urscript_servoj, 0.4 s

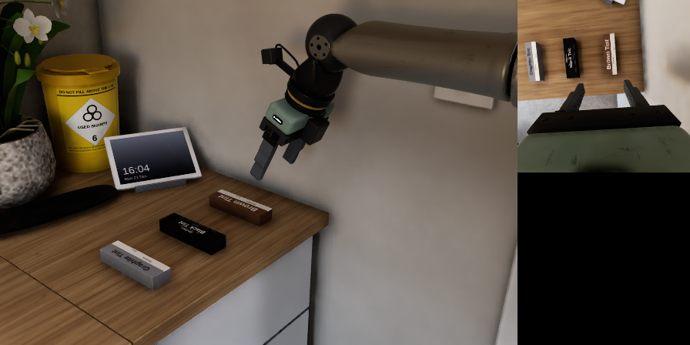R joints 5 26 5 65 -2 64 0, 698 -14 131, 43 0 -90, 0 -100 0, 73. Torso joints 338. Camera 178 670 498, 57 -71 -41, -77 -63 1
servoj([0.0837, 0.4600, 0.0954, 1.1342, -0.0415, 1.1086, 0.0017])
rq_move(85)
set_torso([0.338])

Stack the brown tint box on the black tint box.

servoj([0.0922, 0.5857, 0.0908, 1.1222, -0.0443, 0.8626, -0.0151])
rq_move(78)
